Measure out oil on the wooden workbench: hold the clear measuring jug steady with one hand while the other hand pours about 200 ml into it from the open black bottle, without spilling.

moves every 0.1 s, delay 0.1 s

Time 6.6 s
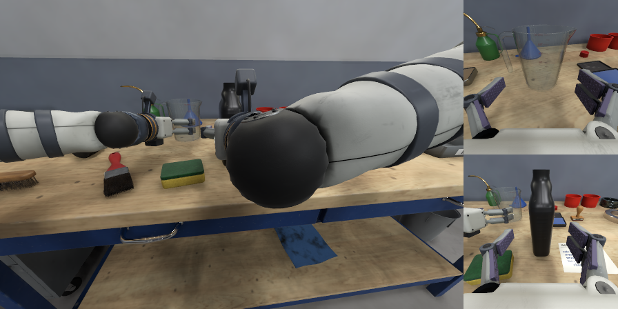C527 R501528332489522597599500511096e573502285 L452538376511524596599500489120e404517268

R498504527 L503505530500503500500
R497505531500501500500 L503506533500503500500
R497506532 L504506533
R496507530 L504505530
R496507526501499500500 L504504525
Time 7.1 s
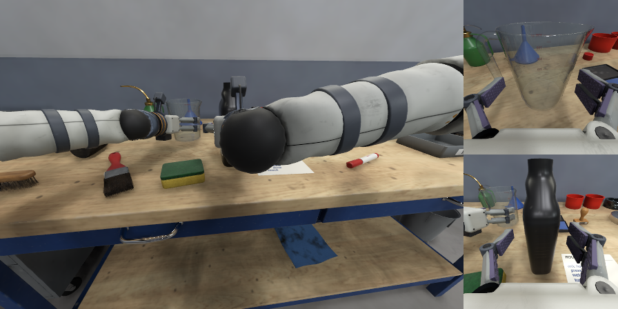C527 R499530347491522597600500509096e571506288 L454541392515525596599500485120e416520276

R496507523 L504503519
R497505519 L502502513
R499504515 L501501508
R499502510
R499501507
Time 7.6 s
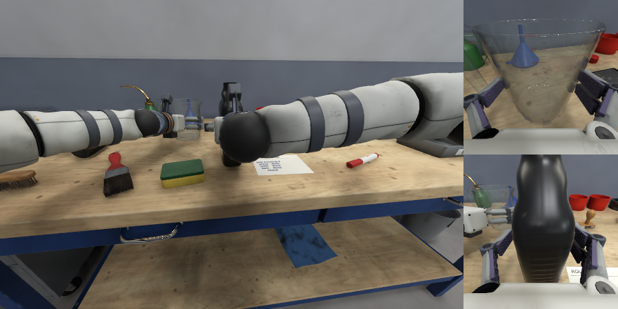C527 R498533356490521597600500510096e570509290 L455542398515525596599500485120e423521279

hold
hold
hold
R500501500500500500460 L500500500500500500460
R500501500500500500460 L500500500500500500460
R500500500500500500460 L500500500500500500460
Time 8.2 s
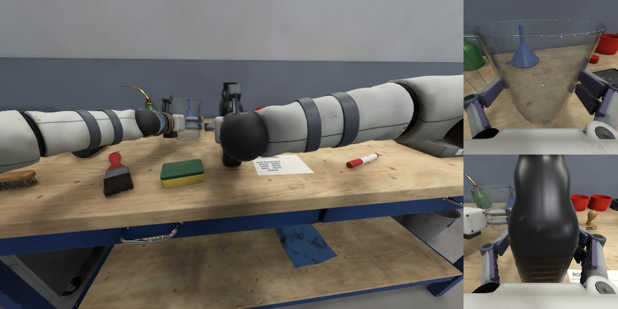C527 R498533357490521597599500510096e570510290 L455542398515524596599500485120e423521279

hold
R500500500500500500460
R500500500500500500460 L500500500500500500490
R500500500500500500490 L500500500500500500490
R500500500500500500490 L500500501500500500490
